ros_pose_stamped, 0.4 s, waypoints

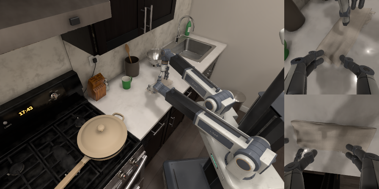R 285 -641 68, 3 23 -97, -72 -67 -18, 73, tips 0 -46 146, 12 44 147, -12 44 147. L 386 -537 45, -1 -68 -73, -91 32 -28, 39, tips 0 29 145, 12 -27 147, -12 -28 147. Camera 610 447 952, -9 -71 -69, -99 11 2
right_pose: {position: {x: 0.2847, y: -0.6411, z: 0.0685}, orientation: {x: -0.914, y: 0.389, z: 0.030, w: 0.110}}
right_gripper: {position: 0.0731}
right_thumb: {thumb_x: 0.0000, thumb_y: -0.0460, thumb_z: 0.1461}
right_index: {index_x: 0.0115, index_y: 0.0442, index_z: 0.1469}
right_middle: {middle_x: -0.0115, middle_y: 0.0441, middle_z: 0.1467}
left_pose: {position: {x: 0.3857, y: -0.5374, z: 0.0447}, orientation: {x: 0.497, y: -0.787, z: 0.305, w: 0.202}}
left_gripper: {position: 0.0391}
left_thumb: {thumb_x: 0.0000, thumb_y: 0.0287, thumb_z: 0.1453}
left_index: {index_x: 0.0115, index_y: -0.0272, index_z: 0.1468}
left_middle: {middle_x: -0.0115, middle_y: -0.0278, middle_z: 0.1467}

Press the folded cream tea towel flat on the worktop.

right_pose: {position: {x: 0.2211, y: -0.6137, z: 0.0583}, orientation: {x: -0.914, y: 0.389, z: 0.033, w: 0.110}}
right_gripper: {position: 0.0726}
right_thumb: {thumb_x: 0.0000, thumb_y: -0.0463, thumb_z: 0.1459}
right_index: {index_x: 0.0115, index_y: 0.0441, index_z: 0.1470}
right_middle: {middle_x: -0.0115, middle_y: 0.0446, middle_z: 0.1467}
left_pose: {position: {x: 0.3794, y: -0.5432, z: 0.0416}, orientation: {x: 0.479, y: -0.789, z: 0.342, w: 0.175}}
left_gripper: {position: 0.0389}
left_thumb: {thumb_x: 0.0000, thumb_y: 0.0284, thumb_z: 0.1452}
left_index: {index_x: 0.0115, index_y: -0.0273, index_z: 0.1469}
left_middle: {middle_x: -0.0115, middle_y: -0.0274, middle_z: 0.1469}
